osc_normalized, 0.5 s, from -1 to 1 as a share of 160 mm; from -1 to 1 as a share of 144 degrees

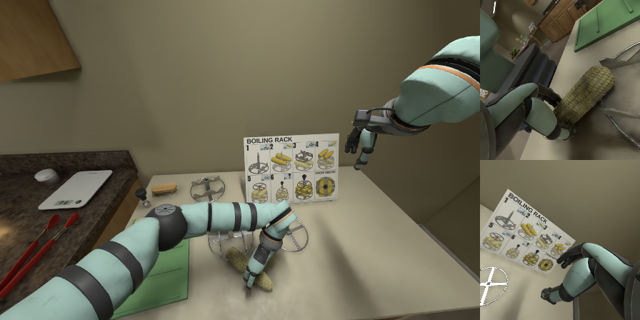R 398 -301 1232, 0 0 -100, 94 -34 0, 52, tips 13 7 104, 18 72 105, 3 71 105. L 301 -72 886, 0 0 -100, 77 -63 0, 44, tips 13 -13 104, 18 -68 105, 4 -71 105. Base. Camera 118 -10 1446, 80 -7 -60, -8 -100 0

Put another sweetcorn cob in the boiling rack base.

[0.000, 0.000, 0.000, 0.000, 0.000, 0.000, -0.30, 0.000, 0.000, 0.000, 0.000, 0.000, 0.000, 0.000, 0.000, 0.000, 0.003, -0.001, -0.007, 0.000, 0.000, 0.000, -0.37, 0.000, 0.000, 0.000, 0.000, -0.006, -0.001, 0.000, 0.000, 0.000, 0.000, 0.000, 0.000]
